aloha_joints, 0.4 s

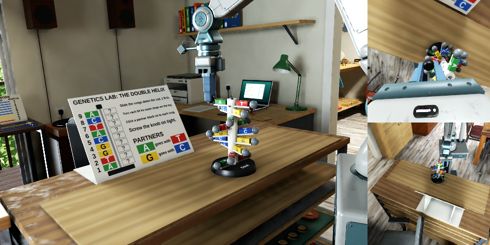R joints 9 17 -3 101 1 61 -14, 527 -95 261, 1 0 -100, 4 -100 0, 27. Torso joints 584. Camera 182 803 401, 43 -88 -22, -90 -43 -6
[0.157, 0.298, -0.052, 1.764, 0.015, 1.069, -0.252, 0.24, 0.584]

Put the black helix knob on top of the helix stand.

[0.308, 0.205, -0.030, 1.774, 0.002, 1.161, -0.834, 0.15, 0.584]
